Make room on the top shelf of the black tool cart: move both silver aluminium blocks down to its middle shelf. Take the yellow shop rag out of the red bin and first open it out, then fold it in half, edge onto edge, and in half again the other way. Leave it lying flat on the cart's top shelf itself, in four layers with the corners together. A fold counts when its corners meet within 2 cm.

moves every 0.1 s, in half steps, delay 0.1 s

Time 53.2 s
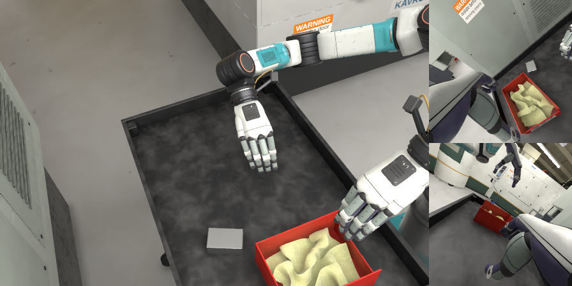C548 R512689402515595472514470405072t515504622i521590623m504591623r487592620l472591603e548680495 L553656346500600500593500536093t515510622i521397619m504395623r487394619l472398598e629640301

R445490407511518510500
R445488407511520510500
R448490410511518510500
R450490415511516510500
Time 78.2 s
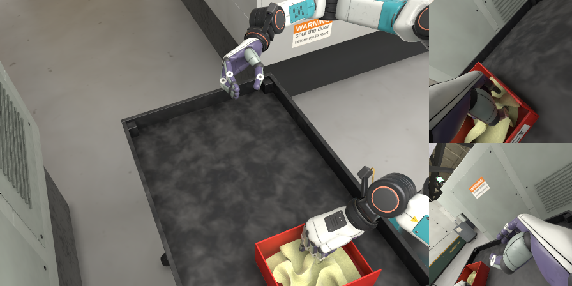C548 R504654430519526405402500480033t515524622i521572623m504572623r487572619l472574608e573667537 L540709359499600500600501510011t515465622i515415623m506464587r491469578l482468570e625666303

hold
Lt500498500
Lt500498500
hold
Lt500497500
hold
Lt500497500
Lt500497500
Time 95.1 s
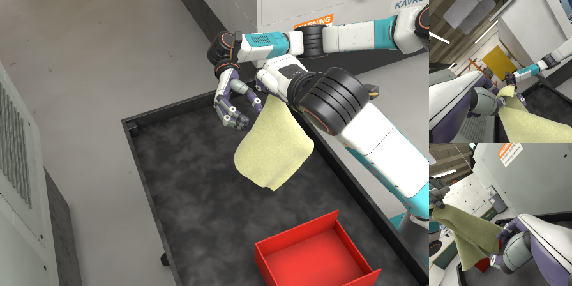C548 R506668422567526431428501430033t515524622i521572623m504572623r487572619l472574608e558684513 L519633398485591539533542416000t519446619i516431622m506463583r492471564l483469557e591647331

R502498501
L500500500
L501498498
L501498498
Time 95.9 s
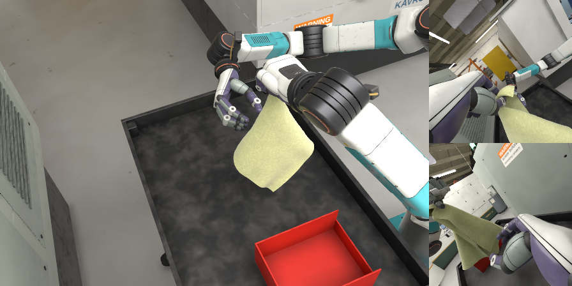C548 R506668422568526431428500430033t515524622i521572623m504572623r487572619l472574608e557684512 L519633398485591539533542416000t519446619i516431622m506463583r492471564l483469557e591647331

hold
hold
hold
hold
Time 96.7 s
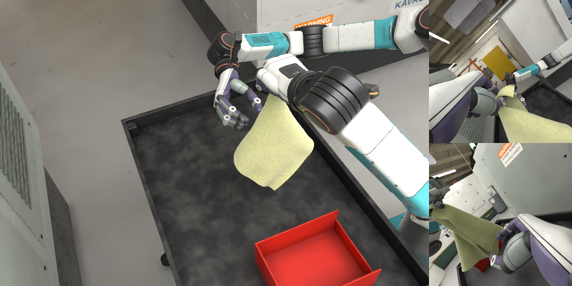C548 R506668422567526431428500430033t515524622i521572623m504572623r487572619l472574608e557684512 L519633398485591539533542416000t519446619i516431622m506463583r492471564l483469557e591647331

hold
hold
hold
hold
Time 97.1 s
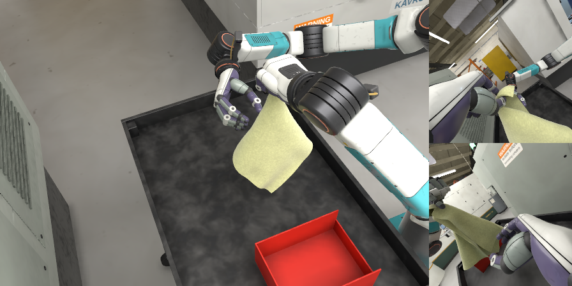C548 R506668422567526431428500430033t515524622i521572623m504572623r487572619l472574608e557684512 L519633398485591539533542416000t519446619i516431622m506463583r492471564l483469557e591647331

hold
hold
hold
hold
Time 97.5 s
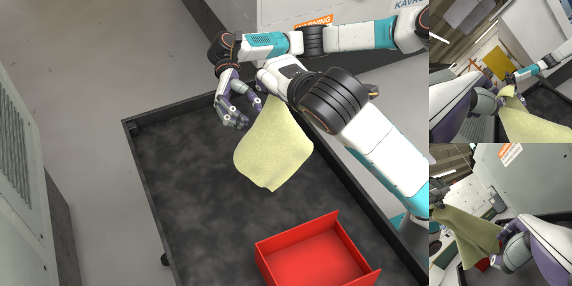C548 R506668422567526431428500430033t515524622i521572623m504572623r487572619l472574608e557684512 L519633398485591539533542416000t519446619i516431622m506463583r492471564l483469557e591647331

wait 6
R507502499499508502500t500501500i500499500m500499500r500498500
R515504496499514502500t500502500m500499500r500497500l500497500
R520506496500518500500t500509498i500495499m500498499
R522508495500522500500t499501500i500498500m500498500l500499500e533494547
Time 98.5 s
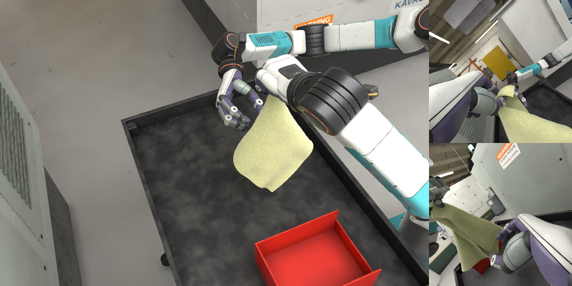C548 R508669421562526426424500436031t516525622i521571623m504571623r487570619l472572608e561685518 L519633398485591539533542416000t519446619i516431622m506463583r492471564l483469557e591647331

R526510493500526500500t500506499i500497500l500499500
R529510492500526500500t500497501i500502501m500501501
R527510491500522500500i500501500m500500501
R524508487500518500500
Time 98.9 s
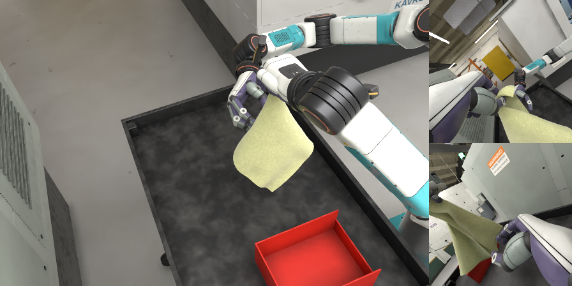C548 R513671419547526416413500451026t515529621i521569623m504570623r487570619l472571608e569682528 L519633398485591539533542415000t519446619i516431622m506463583r492471564l483469557e591647331

R521508484500516500500m500499500
R519508478500512500500l500501500
R519508476
R515506474
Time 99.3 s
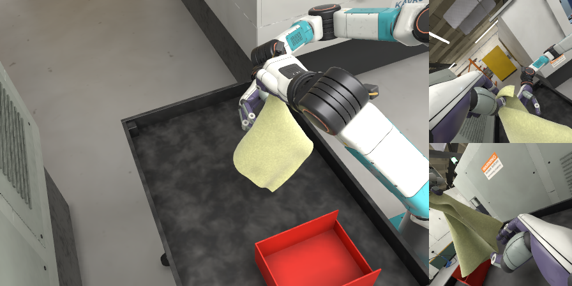C548 R517673415538526411408500460028t515527622i521569623m504569623r487570619l472571608e570680531 L519633398485591539533542416000t519446619i516431622m506463583r492471564l483469557e591647331

R512506475500500500500
R511506478
R506502487
R503500495
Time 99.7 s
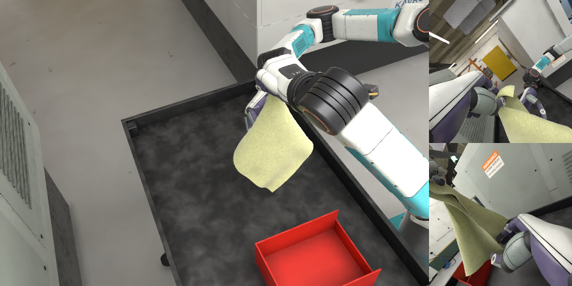C548 R520675410538526411408500461028t515527622i521569623m504569623r487570619l472572608e569681529 L519633398485591539533542416000t519446619i516431622m506463583r492471564l483469557e591647331

hold
Rt500501500m500498500r500498500l500498500
Rt500505500i500497500m500494500r500495500l500495500
Rr500495500
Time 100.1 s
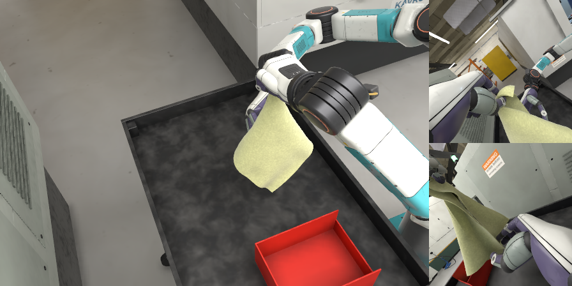C548 R520675410538526411408500461027t515527622i521569623m504568623r487568619l472571608e569681529 L519633398485591539533542416000t519446619i516431622m506463583r492471564l483469557e591647331

Rt500504500i500496500m500494500r500495500l500495500
R502498501t500504500i500496500m500494500r500495500l500495500
Rt500504500i500496500m500494500r500495500l500495500
R499500502t500504500i500496500m500494500r500495500l500495500
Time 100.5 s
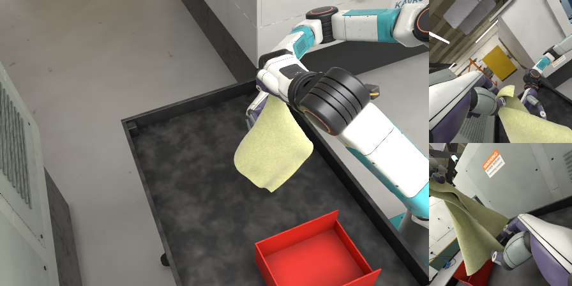C548 R520675409538526411408500460015t515533622i521564623m504560623r487562619l472564608e569681528 L519632398485591539533542416000t519446619i516431622m506463583r492471564l483469557e591647331

Rt500504500i500496499m500494500r500495500l500495500
Rt499504500i500496499m500494500r500495500l500494500 L502498501
Rt499504500m500494500r500495500l501494499
Rt500504500i501500500m500494500r500495500l501495499
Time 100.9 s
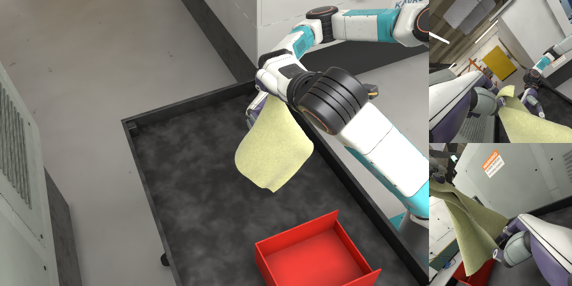C548 R520675410538526411408500461004t515537622i521559622m504553623r487555620l472557608e569681529 L519633398485591539533542415000t519446619i516431622m506463583r492471564l483469557e591647331

Rt500504500i500501500r500495500l500495499
Rt500505500r500495500l500499500 L503498499
Rt500506500r500496500
Rt500507499l500497499
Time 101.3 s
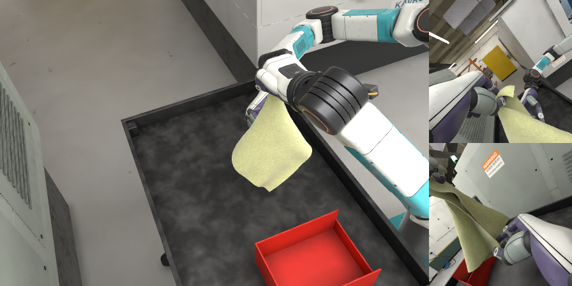C548 R520675410538526411408500461000t515540623i521560622m504550624r487549620l472553607e569681529 L519633398485591539533542415000t519446619i516431622m506463583r492471564l483469557e591647331

Rt500507499i500505501
Rt500507497i500502501m501495498r500503500l500501500
Rt501515493i500497499m501493496r500503500l500502501
Rt502521489i500490498m501490495r500502500
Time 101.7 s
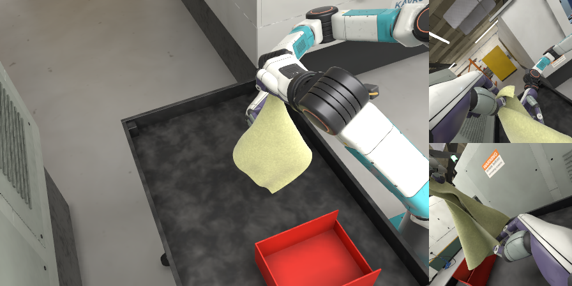C548 R520675410538526411408500461000t516543623i521563623m504551625r487549620l472552606e569681529 L519633398485591539533542415000t519446619i516431622m506463583r492471564l483469557e591647331

Rt502521489i500490497
Rt501518490
hold
Ri499492498
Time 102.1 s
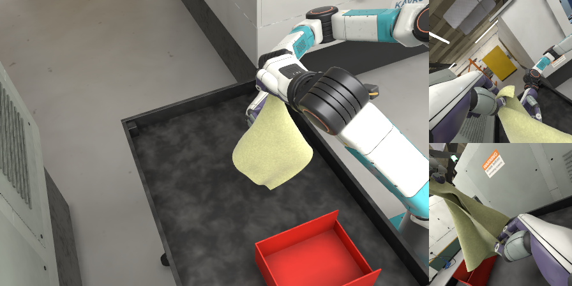C548 R520675410538526411408500461000t517547621i521561622m504550624r487550620l472552607e569681529 L519633398485591539533542416000t519446619i516431622m506463583r492471564l483469557e591647331

hold
hold
hold
hold
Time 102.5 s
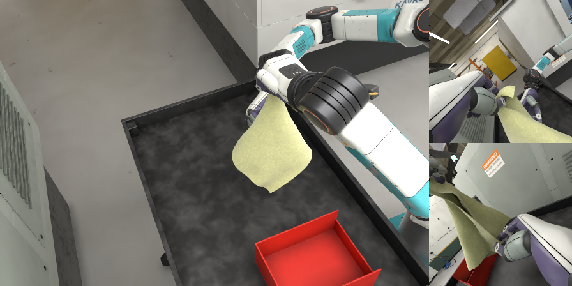C548 R520675410538526411408500461000t517547621i521561622m504550624r487550620l472552607e569681529 L519633398485591539533542415000t519446619i516431622m506463583r492471564l483469557e591647331

hold
hold
R502498501
hold
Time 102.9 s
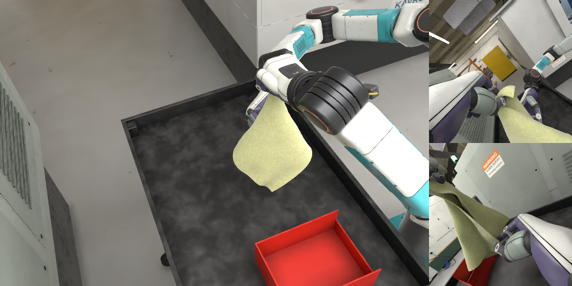C548 R520675410538526411408500461000t517547621i521561622m504550624r487550620l472552607e569681529 L519632399485591539533542415000t519446619i516431622m506463583r492471564l483469557e591647331

hold
hold
hold
hold
hold
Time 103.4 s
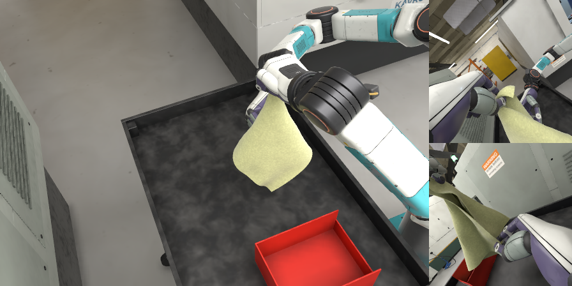C548 R520675410538526411408500461000t517547621i521561622m504550624r487550620l472552607e569681529 L519633398485591539533542416000t519446619i516431622m506463583r492471564l483469557e591647331

L502498501
hold
hold
R496488498506496505500 L509498495499492497500
R494476495514492513500 L516498490499480493500
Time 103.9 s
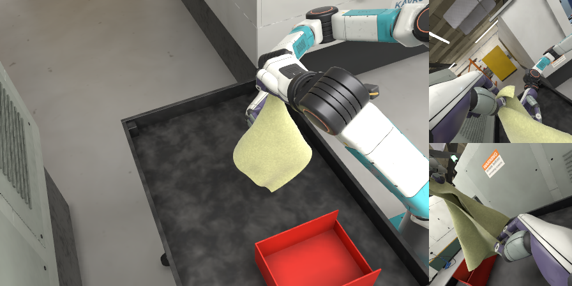C548 R520675410538527412408500460000t517547621i521561622m504550624r487550620l472552607e568681528 L519633398485591539534542416000t519446619i516431622m506463583r492471564l483469557e591647330

R493466492520488519500 L525496485500472491500e530492461
R491462491523486520500 L528496485498468490500e536488458
R489454490527484522500 L531496482497462488500e538480459
R487450489532480527500 L535498479498458486500e543476457
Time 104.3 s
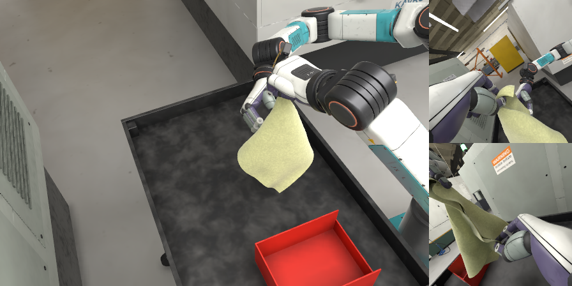C548 R518668408541546421413494451000t517548621i521561622m504550624r487550620l472552607e560676522 L525632395483593534555537425000t519446619i516431622m506463583r492471564l483469557e599645321

R488446488532480529500 L536496477497456488500
R488446488532480529500 L536496477496456485500
R488448488533480527500 L537496478496454485500
R488448488533480527500t501517491 L536498477498454486500
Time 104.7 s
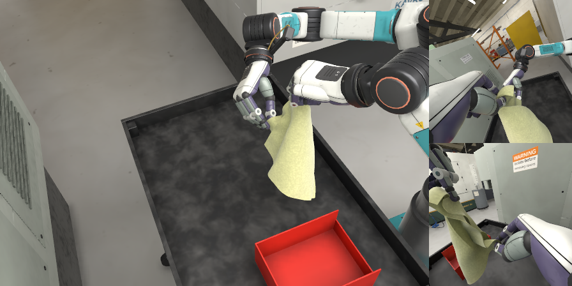C548 R515658406539572442424490436000t517548621i521561622m504550624r487550620l472552607e550666509 L532632389483595526581529448000t519446619i516431622m506463583r492471564l483469557e608638314

R491448487532480529500 L536496477498456486500
R491450487532480529500 L534496481498456486500
R492452489531480528500 L531498486500458487500
R495454488530478530500 L529504492502462487500
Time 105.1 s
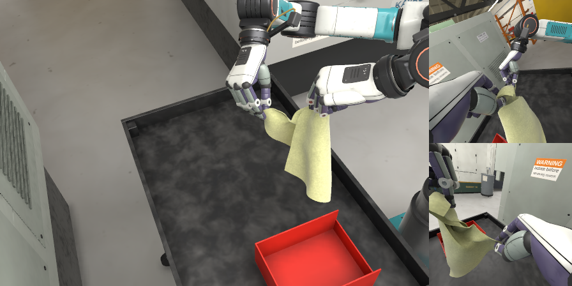C548 R512647404529590468437493423000t517548621i521561622m504550624r487550620l472552607e543653496 L540632385485597520596519479000t519446619i516431622m506463583r492471564l483469557e613631312

R498456490529478532500 L525506499505464489500
R499458493529478532500 L522508506509468491500
R502460496526478533500e499444470 L519512516512472493500
R506464496524478534500 L515516525514476494500e496494505
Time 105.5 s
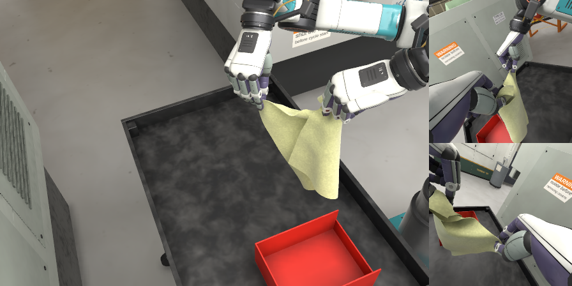C548 R510638403509599493452498412000t517548621i521561622m504550624r487550620l472552607e542640487 L545633385487597522599512506000t519446619i516431622m506463583r492471564l483469557e613628312

R509468500523478536500 L508520533517480497500e496494505
R513468502523476536500 L505522540521484502500e491506505
R513472504521476535500 L504526542523486502500
R512474503521476535500 L503526544523486502500
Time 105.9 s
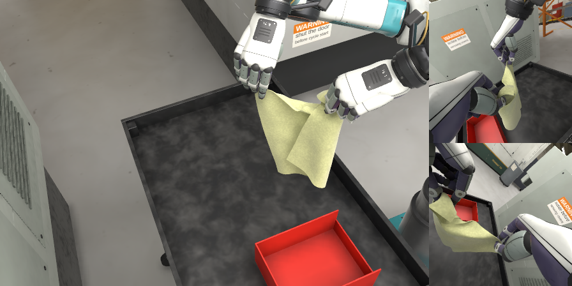C548 R511631404482598510469504405000t517548620i521561622m504550624r487550620l472552607e543632485 L547638393484593534597509522000t519446619i516431622m506463583r492471564l483469557e611629313

R514474507521474535500 L504526546523486502500
R515472505521474535500 L504526546525488503500
R513474506519478534500 L500526545523488502500
R511478505518478531500 L500526540521488502500
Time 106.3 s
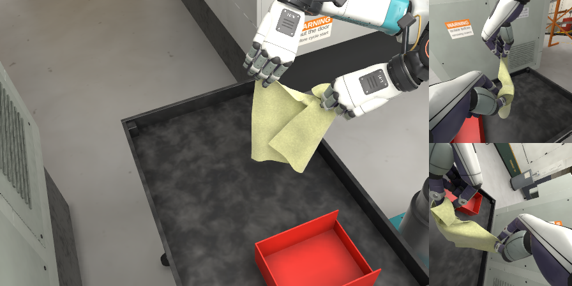C548 R513625406454587518485513402000t517548620i521561622m504550624r487550620l472552607e544627485 L547644403478585548594506533000t519446619i516431622m506463583r492471564l483469557e607634316

R511480505515480528500 L502522537519490503500
R509484504512484521500 L503516530516492503500
R507486504510488516500 L502514523513494502500
R505488503507492512500 L503510517509496500500m500501497
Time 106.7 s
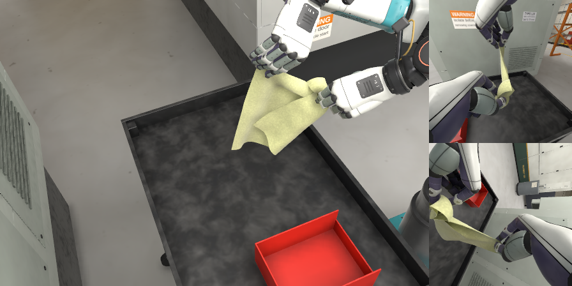C548 R514621407436574519496522402000t517548620i521562622m504549624r487550620l472552607e545625486 L547648411473577557591502540000t519446619i516431622m506463583r492471564l483469557e603638318

R504492502502494510500 L502506510504498500500t498499498i501508499m500501498r499500502l501500503
R502496501501494507500 Lt497518502i500501500m500501501r499499506l500500505
R501496503499492506500 Lt496530502i499495500m500501504r499498512l500500510
R504496502497492510500 Lt496529502i499493500l499499511
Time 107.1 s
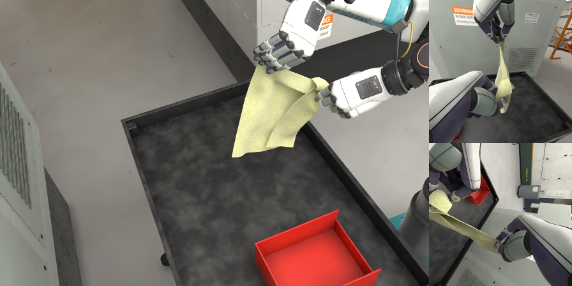C548 R515620407429569517499524403000t517548620i521562622m504549624r487550620l472552607e545626488 L547649413472575559591501542000t518454620i516432622m506464583r492471568l483469560e602639319

R505496503498490513500 Lt498520501r500499507
R505494503498486513500 L501498498t500508500r500499503l500499505
R505494504497484514500 L497500488504498502500t500503500
R505494504498484517500 L494504477509498504500
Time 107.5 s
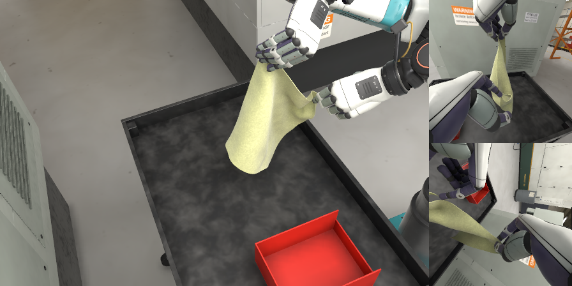C548 R515618407422562509506522403000t517548620i521562622m504549624r487550620l472552607e545628492 L546649412472575559591501542019t515479622i515426622m506464586r491469578l482468570e603640318

R505494504498484517500 L488506465514498507500
R505494504497484516500 L485508457518496509500
R503494504497484516500 L483508452520496510500e549542459
R505494504498484517500 L481510448520496510500e553544459
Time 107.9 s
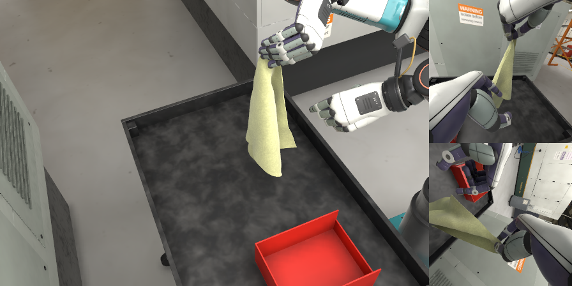C548 R516617408414551498515522404000t517548620i521562622m504549624r487550620l472552607e546631497 L543651405466566567590501544020t515479622i515426622m506464586r491468578l482468570e611648310

R505494504498484517500 L482510446522496511500e555544465
R503494504497484516500 L481510448522496511500
R502494505497486516500 L481508448522496511500
R502496505497488514500 L483510449522496511500
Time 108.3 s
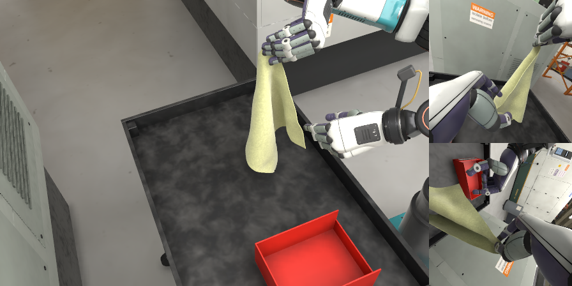C548 R516615408409539486524522406000t517548620i521562622m504549624r487550620l472552607e547635502 L539652393460552575588501547020t515479622i515426622m506464586r491468578l482468570e623658303

R503496504498488513500 L483510449522496511500
R504496502500490509500 L482510451519496511500
R503496504499494506500 L484510456517496511500
R502496501497496505500 L488506465514496507500
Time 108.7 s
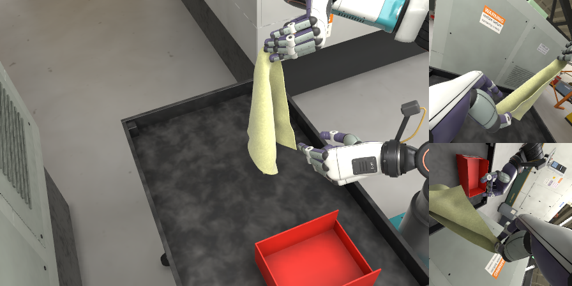C548 R516614409407532479529524407000t517548620i521562622m504549624r487550620l472552607e548637506 L534654382454536581587500549020t515479622i515426622m506464586r491468578l482468570e633665300

L495504482
hold
hold
L500498500
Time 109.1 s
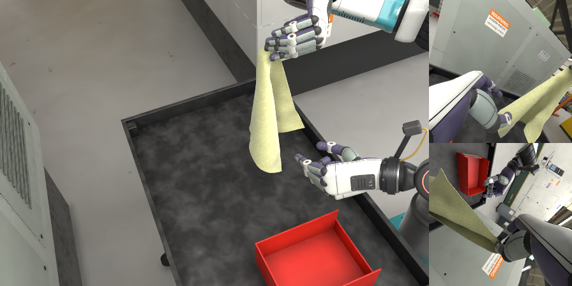C548 R516614409407530477530524408000t517548620i521562622m504549624r487550620l472552607e548638506 L533655379452532582586500551020t515479622i515426622m506464586r491468578l482468570e635667300

hold
hold
Lt500502501i500497501m500499503
L502500501502500501500t500510502i501488500m499494514r499498510l500499504
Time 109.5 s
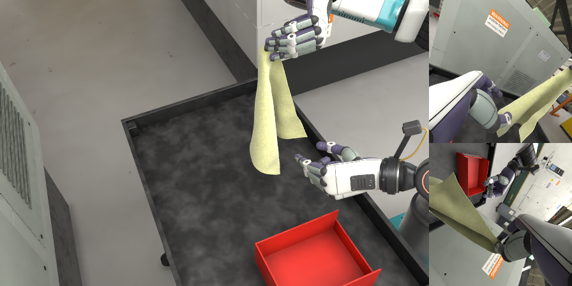C548 R516614409407530477530524408000t517548620i521562622m504549624r487550620l472552607e548638506 L533655379452532582586500551020t515479622i515425623m506464586r491468578l482468570e635666300

Lt500521502i501479498m498470531r497482532l498494517
Lt500523500i504478497m498448533r495457542l492468533
L500498500t500520498i503483496m499441521r497435530l490443527
Lt500512498i504491498m500459506r499446511l491442511
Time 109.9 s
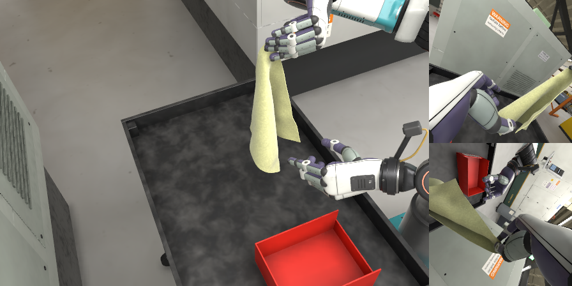C548 R516614409407530477530524408000t517548620i521562622m504549624r487550620l472552607e548638506 L533655379452531582586500551072t515501624i518403621m504426621r488441617l477451598e635667300

Li503496499m500479499r501472499l497465498
Lr501487497l500484495
hold
R502498501 Ll500495497
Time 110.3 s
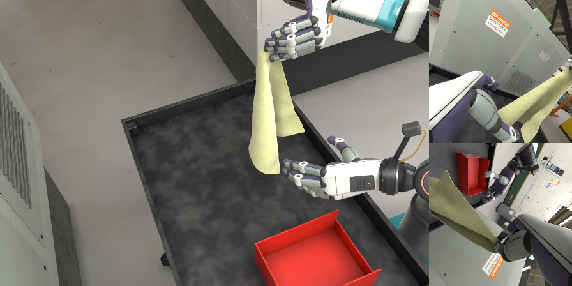C548 R517614408407530477530524408000t517548620i521562622m504549624r487550620l472552607e548638506 L533655379452531582586500551093t515509622i521397619m504395623r488397620l472402601e635667300

R499500502
hold
R501498503
hold
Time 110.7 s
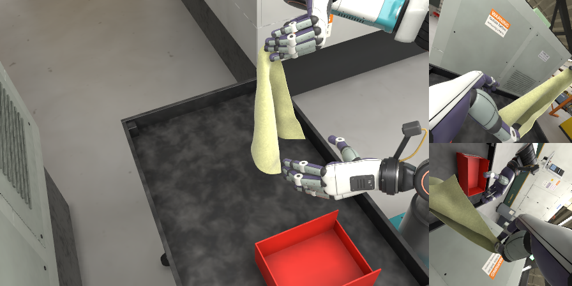C548 R516614409407530478530524408000t517548620i521562622m504549624r487550620l472552607e548638506 L533655379452531582586500551093t515510622i521397619m504395623r488395620l472399599e635667300

hold
hold
R503500499 L504498497
hold
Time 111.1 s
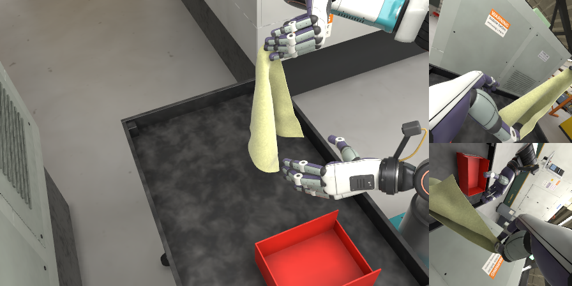C548 R516614409407530478530524408000t517548620i521562622m504549624r487550620l472552607e548638506 L533655379452531582586500551093t515510622i521397619m504395623r488395620l472399599e635667300

hold
hold
hold
hold
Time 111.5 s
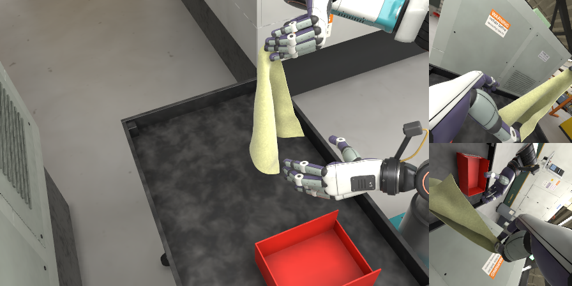C548 R516614409407530478530524408000t517548620i521562622m504549624r487550620l472552607e548638506 L533655379452531582586500551093t515510622i521397619m504395623r488395620l472399599e635667300

hold
R500498500
hold
hold
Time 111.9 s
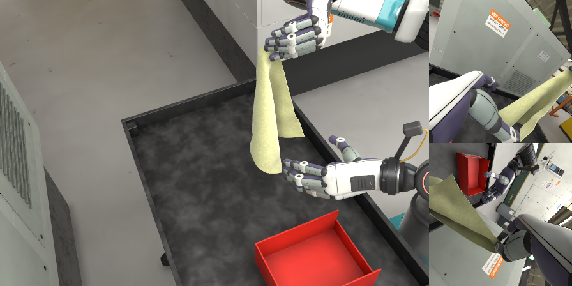C548 R516614409407530477530524408000t517548620i521562622m504549624r487550620l472552607e548638506 L533654379452531582586500551093t515510622i521397619m504395623r488395620l472399599e635667300

hold
hold
hold
hold
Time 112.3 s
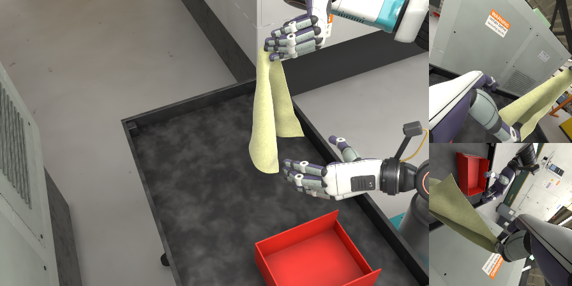C548 R516614409407530477530524408000t517548620i521562622m504549624r487550620l472552607e548638506 L533655379452531582586500551093t515510622i521397619m504395623r488395620l472399599e635667300

hold
L500500500
hold
hold
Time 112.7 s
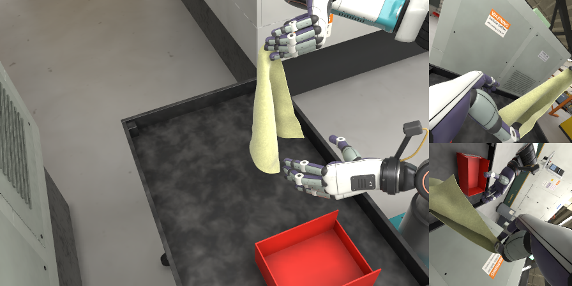C548 R516614409407530477530524408000t517548620i521562622m504549624r487550620l472552607e548638506 L533655379452531582586500551093t515510622i521397619m504395623r488395620l472399599e635667300

hold
hold
hold
hold
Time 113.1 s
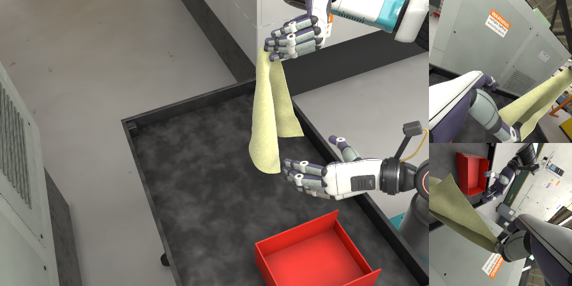C548 R516614408407530477530524408000t517548620i521562622m504549624r487550620l472552607e548638506 L533655379452531582586500551093t515510622i521397619m504395623r488395620l472399599e635667300

hold
hold
hold
hold
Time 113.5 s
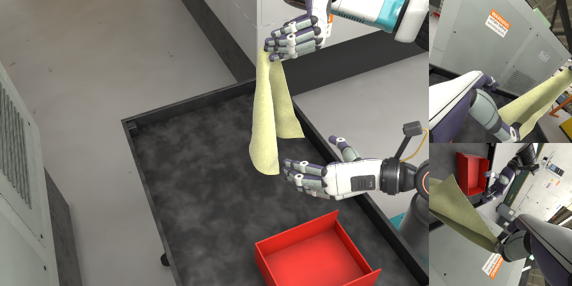C548 R516614408407530477530524408000t517548620i521562622m504549624r487550620l472552607e548638506 L533655379452531582586500551093t515510622i521397619m504395623r488395620l472399599e635667300

hold
hold
hold
hold
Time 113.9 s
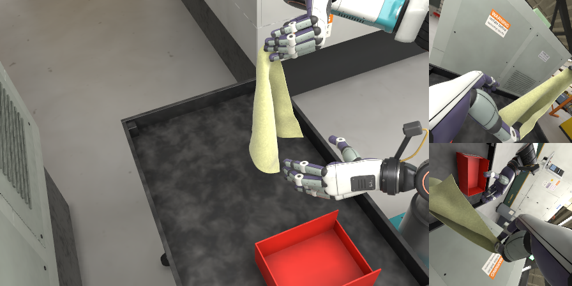C548 R516614408407530477530524408000t517548620i521562622m504549624r487550620l472552607e548638506 L533655379452531582586500551093t515510622i521397619m504395623r488395620l472399599e635667300

hold
L502500505496498498500t500498500i500502501m500503500r500502500l500501501
L502500510495494496500t500495500i500505502m500506500r500505500l500504502
L503500517494492495500t500492500i500508502m500509500r500508500l500506503
L506500521493490492500t500490500i500509502m500510500r500510499l501508504
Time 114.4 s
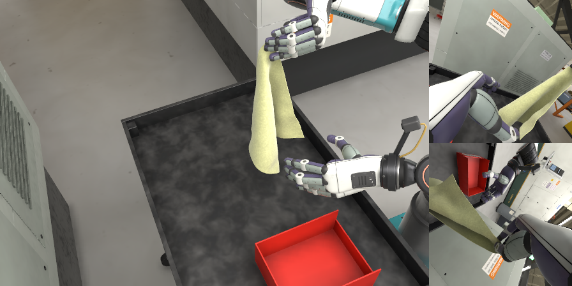C548 R516614409407530477530524408000t517548620i521562622m504549624r487550620l472552607e548638506 L533655381450535579584499554089t515505622i521402621m504401623r488400620l472402601e632667301

L506502523489488490500t500489500i500510502m500511500r500510499e466482510
L507502526487486489500t500489500m500511500r499510500l500505502
L507502530486484489500t500489500i500508501m500511500r499510500l500506502
L508502533486482487500t500491500i500509501m500511500r500511500l500508503
